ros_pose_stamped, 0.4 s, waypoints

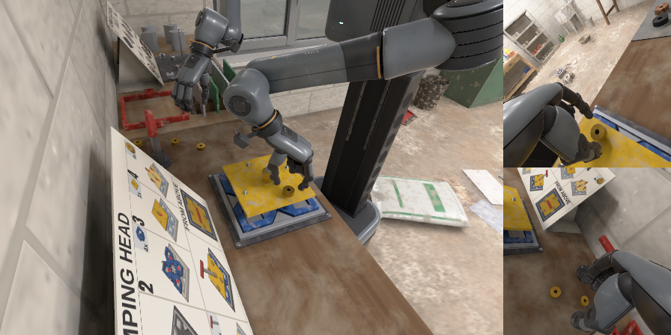R 528 -256 915, 0 0 -100, 96 26 0, 45, tips 17 16 124, 26 78 125, 6 78 125, -15 78 121. L 536 129 887, 0 0 -100, 66 -75 0, 23, tips 17 -19 124, 26 -74 125, 6 -44 75, -13 -40 66. Camera 906 402 1324, -51 -55 -66, -75 66 2
right_pose: {position: {x: 0.5278, y: -0.2560, z: 0.9149}, orientation: {x: -0.607, y: -0.795, z: 0.001, w: 0.001}}
right_gripper: {position: 0.0454}
right_thumb: {thumb_x: 0.0170, thumb_y: 0.0158, thumb_z: 0.1237}
right_index: {index_x: 0.0264, index_y: 0.0777, index_z: 0.1246}
right_middle: {middle_x: 0.0056, middle_y: 0.0778, middle_z: 0.1248}
right_ring: {ring_x: -0.0154, ring_y: 0.0783, ring_z: 0.1209}
left_pose: {position: {x: 0.5357, y: 0.1292, z: 0.8873}, orientation: {x: -0.935, y: -0.354, z: -0.001, w: 0.000}}
left_gripper: {position: 0.0234}
left_thumb: {thumb_x: 0.0165, thumb_y: -0.0189, thumb_z: 0.1238}
left_index: {index_x: 0.0260, index_y: -0.0737, index_z: 0.1250}
left_middle: {middle_x: 0.0056, middle_y: -0.0438, middle_z: 0.0747}
left_ring: {ring_x: -0.0131, ring_y: -0.0405, ring_z: 0.0664}

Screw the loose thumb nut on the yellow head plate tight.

right_pose: {position: {x: 0.5277, y: -0.2552, z: 0.9148}, orientation: {x: -0.607, y: -0.795, z: 0.001, w: 0.001}}
right_gripper: {position: 0.0458}
right_thumb: {thumb_x: 0.0171, thumb_y: 0.0159, thumb_z: 0.1237}
right_index: {index_x: 0.0262, index_y: 0.0777, index_z: 0.1246}
right_middle: {middle_x: 0.0056, middle_y: 0.0780, middle_z: 0.1248}
right_ring: {ring_x: -0.0155, ring_y: 0.0785, ring_z: 0.1209}
left_pose: {position: {x: 0.5381, y: 0.1264, z: 0.8877}, orientation: {x: -0.703, y: -0.711, z: 0.000, w: -0.003}}
left_gripper: {position: 0.0232}
left_thumb: {thumb_x: 0.0168, thumb_y: -0.0184, thumb_z: 0.1241}
left_index: {index_x: 0.0262, index_y: -0.0736, index_z: 0.1251}
left_middle: {middle_x: 0.0056, middle_y: -0.0439, middle_z: 0.0748}
left_ring: {ring_x: -0.0134, ring_y: -0.0408, ring_z: 0.0663}
